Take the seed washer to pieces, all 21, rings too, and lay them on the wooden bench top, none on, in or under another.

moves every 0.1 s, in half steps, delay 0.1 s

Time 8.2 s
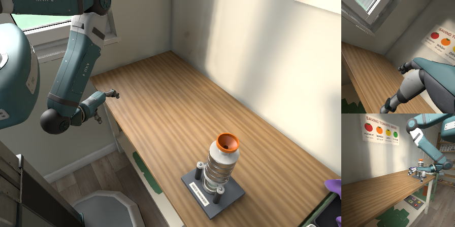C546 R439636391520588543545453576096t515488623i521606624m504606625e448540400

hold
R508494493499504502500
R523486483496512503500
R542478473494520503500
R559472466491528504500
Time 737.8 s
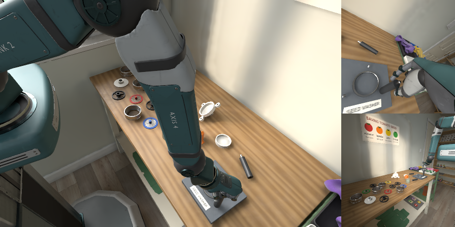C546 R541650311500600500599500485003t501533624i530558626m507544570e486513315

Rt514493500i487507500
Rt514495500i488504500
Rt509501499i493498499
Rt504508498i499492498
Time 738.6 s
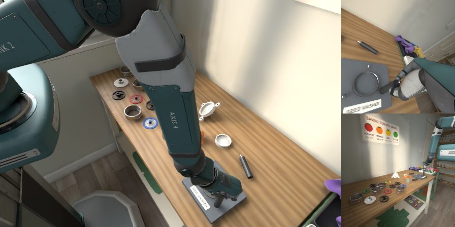C546 R541650311500600500599500485008t516529624i516561625m507544570e486513315

Rt497511497i503488496
Rt497512497i504488496
Rt496513497i504487496
Rt497514497i503487496
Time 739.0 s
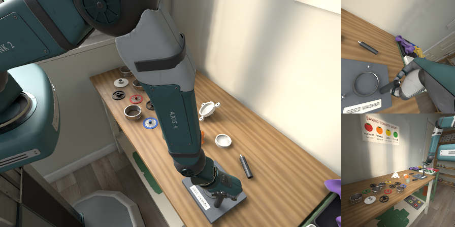C546 R541650311500600500599500485007t512530624i519561626m507544570e486513315

Rt498514498i502487497
Rt500514498i501487496
Rt496503500i503497500
Rt495500500i503500500
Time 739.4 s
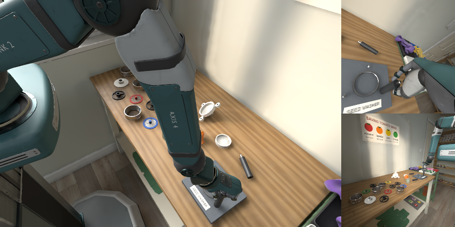C546 R541650311500600500599500485002t505533624i526557626m507544570e485513315

Rt495498500i504502500
Rt498497500i501503500
Rt505494500i496506500
Rt512493500i489507500
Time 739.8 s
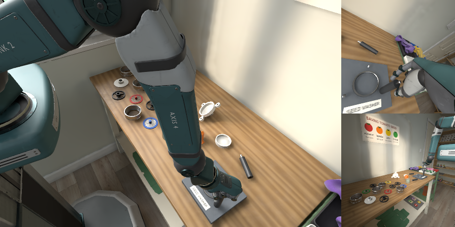C546 R541650311500600500599500485004t500532624i530558626m507544570e486513315

Rt515494500i487506500
Rt511498499i491501499
Rt505505499i496494499
Rt502511498i500489498
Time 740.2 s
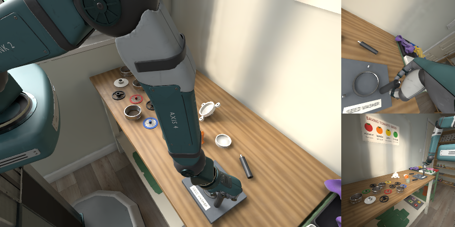C546 R541650311500600500599500485014t515526624i517565626m507544570e486513315

Rt500513498i501487498
Rt498511498i502488497
Rt497511497
Rt497511497i503488496
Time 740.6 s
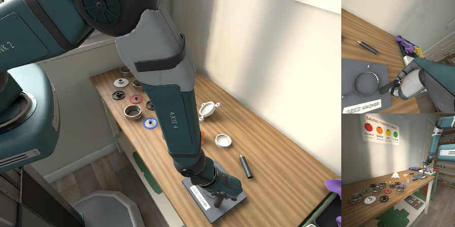C546 R541650311500600500599500485008t516529624i515561626m507544570e486513315

Rt497512497i504488496
Rt496513497i504488496
Rt497514497i504487496
Rt498514497i503487496
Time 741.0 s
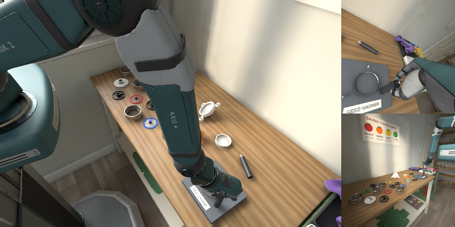C546 R541650311500600500599500485007t511530624i520560626m507544570e486513315

Rt499514498i501487496
Ri499487496
Rt496501500i503499500
Rt495499500i505501500
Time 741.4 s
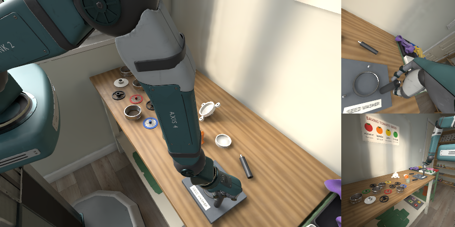C546 R541650311500600500599500485001t505534624i526557626m507544570e486513315

Rt496497500i503503500
Rt501495500i498505500
Rt509493500i491507500
Rt514493500i486506500
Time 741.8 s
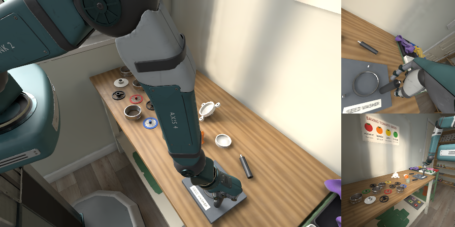C546 R541650311500600500599500485005t501531624i529559626m507544570e486513315

Rt513496500i489503500
Rt508502499i494497499
Rt503509498i499491498
Rt501513497i501487497
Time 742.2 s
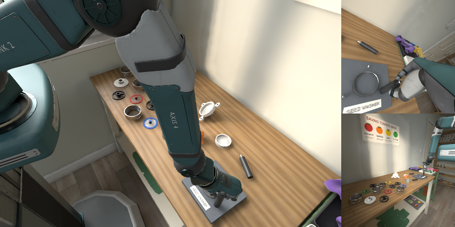C546 R541650311500600500599500485013t516526624i516564625m507544570e486513315

Rt498511498i502488498
Ri502488497
Rt497511498i503488497
Rt497512497i504488496
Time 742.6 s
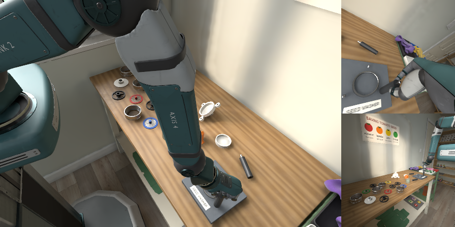C546 R541650311500600500599500485008t516529624i516561626m507544570e486513315

Rt496513497i504488496
Rt497514497i504487496
Rt498514498i503487496
Rt499514498i502487496
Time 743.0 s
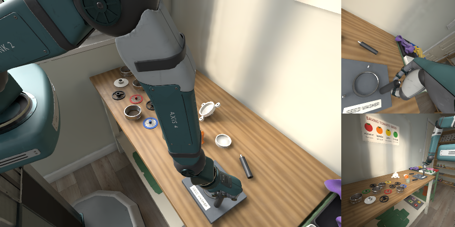C546 R541650311500600500599500485006t510531624i521560626m507544570e486513315

Rt501514498i500487496
Rt496502500i502498500
Rt495499500i503501500
Rt495498500i503502500
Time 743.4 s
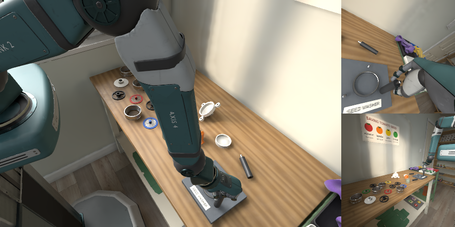C546 R541650311500600500599500485001t504534624i528557626m507544570e485513315

Rt499496500i500504500
Rt506493500i494507500
Rt513493500i488507500
Rt515494500i488505500
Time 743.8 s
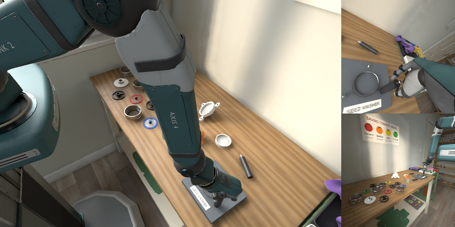C546 R541650311500600500599500485007t502530624i527561626m507544570e486513315

Rt510499499i492500499
Rt505506499i498493499
Rt501512498i500488498
Rt500513498i501487498
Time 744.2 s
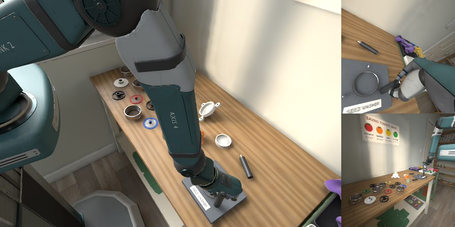C546 R541650311500600500599500485010t517528624i516562625m507544570e486513315

Rt498511497
Rt497511497i502489496
Rt497511497i503488496
Rt497512497i504488496
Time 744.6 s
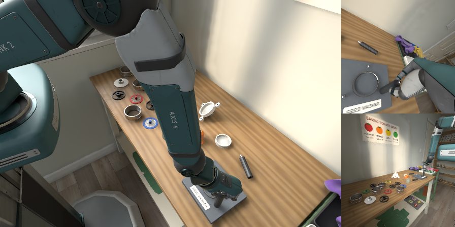C546 R541650311500600500599500485008t516529624i515561626m507544570e486513315

Rt496512497i504488496
Rt497513497i504488496
Rt498513497i503487496
Rt499513497
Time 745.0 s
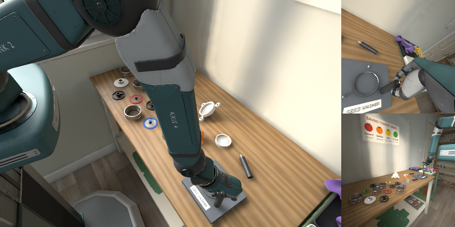C546 R541650311500600500599500485006t510530624i521560626m507544570e486513315

hold
Rt496499500i502501500
Rt496497500i504503500
Rt497496500i502504500
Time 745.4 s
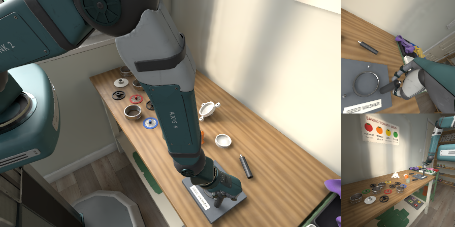C546 R541650311500600500599500485004t506532624i525558625m507544570e486513315

Rt503495500i497505500
Rt509495500i491505500
Rt512496500i488504500
Rt510499500i492500500
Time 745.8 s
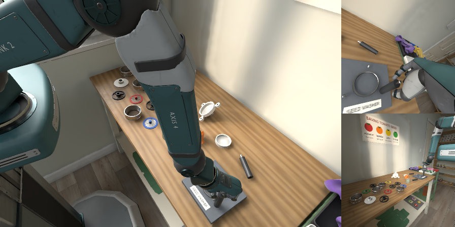C546 R541650311500600500599500485012t507527624i523564625m507544570e486513315

Rt505504499i497495499
Rt502510498i501489498
Rt501513498i502487497
Rt498511498i502488497
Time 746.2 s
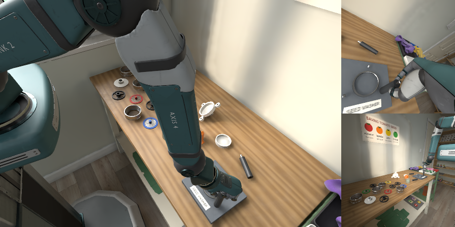C546 R541650311500600500599500485009t517529623i516562625m507544570e486513315

hold
Rt498510498
hold
Rt498511498
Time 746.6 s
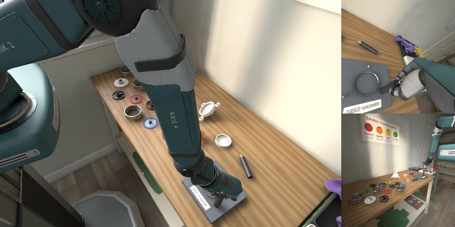C546 R541650311500600500599500485008t515530624i516561625m507544570e486513315

Ri502489497
Rt498511497
Rt498511497
Ri502488496
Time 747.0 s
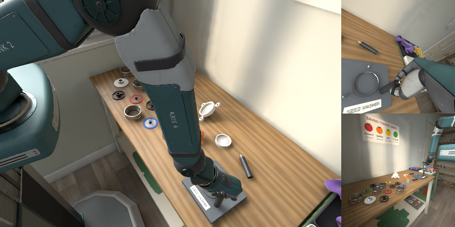C546 R541650311500600500599500485007t514530624i517561626m507544570e485513315

Rt498499500i501500500
Rt498496500i501503500
Rt499495500i501504500
Rt501496500i500503500
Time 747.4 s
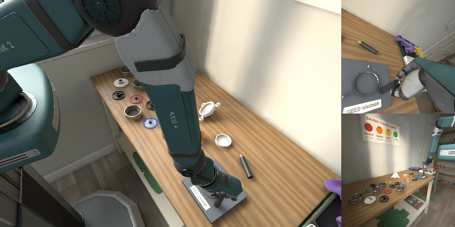C546 R541650311500600500599500485011t512527624i518563626m507544570e486513315

Rt503498500i498502500
Rt504499500i496501500
Rt504500500
Rt502503499i499497499
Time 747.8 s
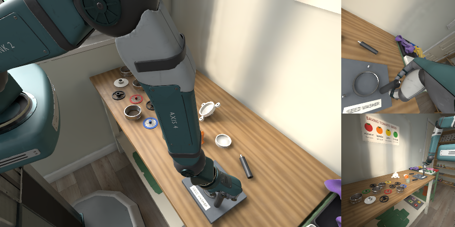C546 R541650311500600500599500485015t515525624i516566626m507544570e486513315

Rt501509498i501491498
Rt500513497i502487497
Rt498512498i502488497
hold
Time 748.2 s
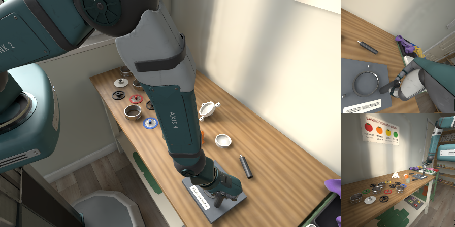C546 R541650311500600500599500485008t517529623i516561625m507544570e486513315

Rt498510498
Ri501489497
Rt498510497
hold
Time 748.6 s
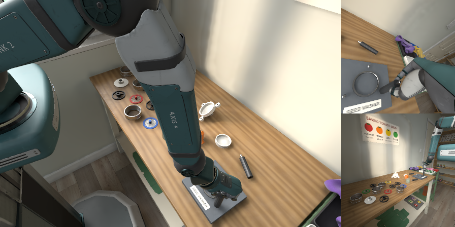C546 R541650311500600500599500485008t516529624i516561625m507544570e486513315

Ri502489497
hold
hold
Rt501511498
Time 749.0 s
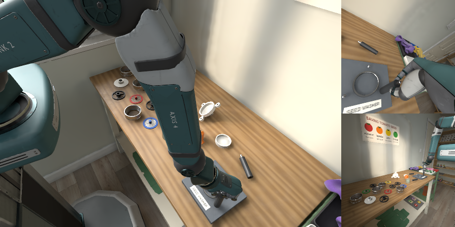C546 R541650311500600500599500485008t515529624i516561626m507544570e486513315

Rt500505499i501494498
Rt500498500i501501500
Rt499495500i501504500
Ri500504500
hold
Rt501499500i499501500
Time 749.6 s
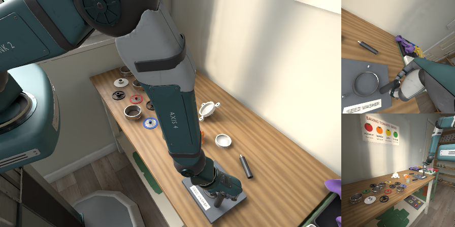C546 R541650311500600500599500485014t515525624i517565626m507544570e486513315

hold
Rt500501500
Ri500501500m500500502
Ri499502500m500499504
Rt500502500i499497500m500500504
Rt500505500i500495500
Ri500494500
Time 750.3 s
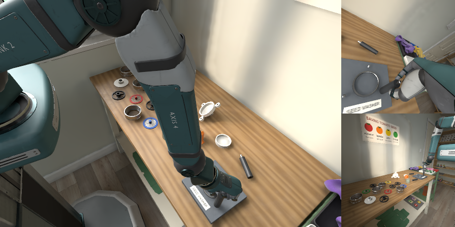C546 R541650311500600500599500485014t515526624i515567626m507543573e486513315

Rt500504500i501494500
Rt500501500i500497499
Rt501505499i501494498m500500498
Rt501508498i501492497m500500497
Rm500500497
Rt500509498i501491498m500500497
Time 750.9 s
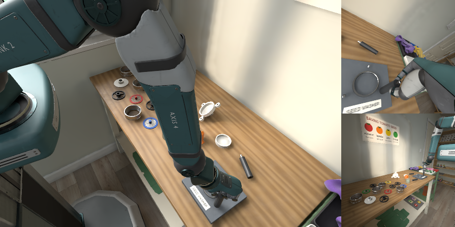C546 R541650311500600500599500485008t515529624i515561625m507544572e486513315

Rm500500497
Rm500500497
Rt501508498m500500497
hold
Rm500500497
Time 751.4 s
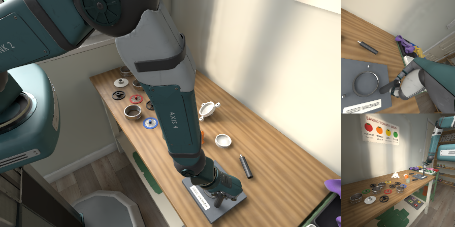C546 R541650311500600500599500485008t515529624i515561626m507544567e486513315

hold
Rm500500497
hold
hold
Rm500501498
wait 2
Rt501506498i501494498m500500501
Rt500497500i500503500m500499503
Rt500495500i500505500
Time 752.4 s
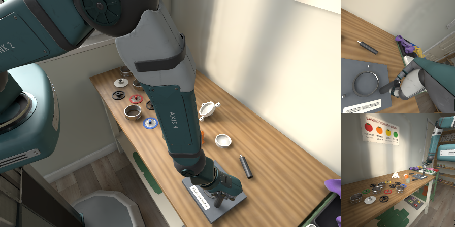C546 R541650311500600500599500485009t515529624i515561626m507545563e486513315

Rm500500503
hold
Rm500500502
Rm500500502
Rt500503500i500496500
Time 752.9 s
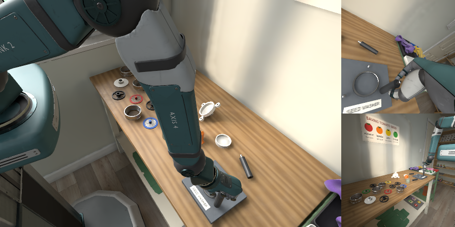C546 R541650311500600500599500485016t515524624i515566626m507544567e486513315

Rt501509499i501491499
Rt501513498i501487498m500500501
Rt498511498i501489497
Ri502490497m500500501
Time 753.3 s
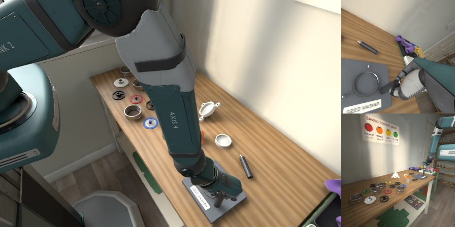C546 R541650311500600500599500485009t516529624i515561626m507544568e486513315

Rt497510498i503490497
Rt497510498i504490497
Rt496511498i504489497
Rt497512498i504488497m500500501
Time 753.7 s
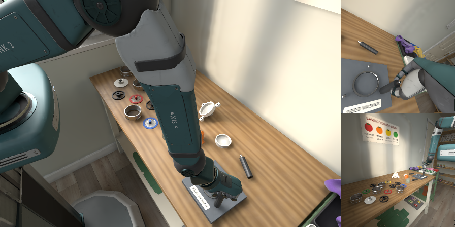C546 R541650311500600500599500485008t512530624i519561626m507544569e486513315

Rt497512498i503488497
Rt499513498i502488497
Ri500488497
Rt496502500i502497500
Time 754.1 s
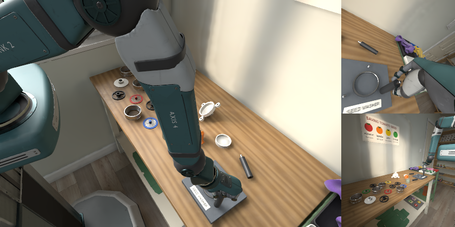C546 R541650311500600500599500485003t505533624i526557626m507544570e486513315

Rt495499500i503500500
Rt495498500i504502499
Rt498496500i501504499
Rt505494500i496506500
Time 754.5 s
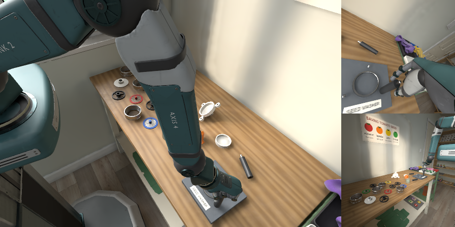C546 R541650311500600500599500485004t500532625i530558626m507544570e486513315

Rt511493500i490507500
Rt513494500i487505500
Rt510498500i491501500
Rt505505499i496495499
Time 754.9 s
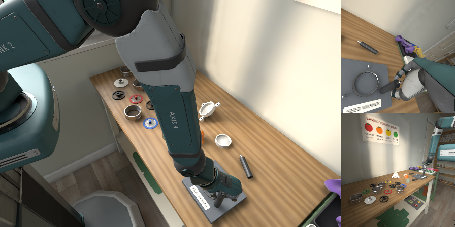C546 R541650311500600500599500485014t512525625i518565626m507544570e486513315

Rt503511498i500489498
Rt501512498i501488498
Rt499510498
Rt498510498i502490497
Rt497510498i503490497
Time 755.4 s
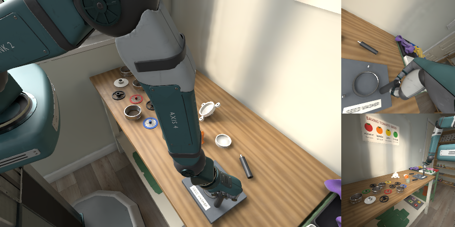C546 R541650311500600500599500485009t515529624i516561626m507544570e486513315

Rt497511498i505489497
Rt497512498
Rt497513498i504488497
Rt498513498i502488497
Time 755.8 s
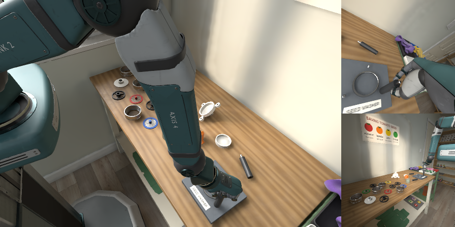C546 R541650311500600500599500485007t510530625i521560626m507544570e486513315

Ri501488497
Rt501512498i499488497
Rt496500500i503499500
Rt495498500i504502500
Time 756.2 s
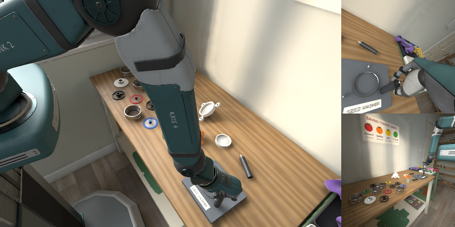C546 R541650311500600500599500485001t504534624i526557626m507544570e485513315

Rt497497500i503503500
Rt502494500i498505500
Rt509493500i492507500
Rt513493500i488507500
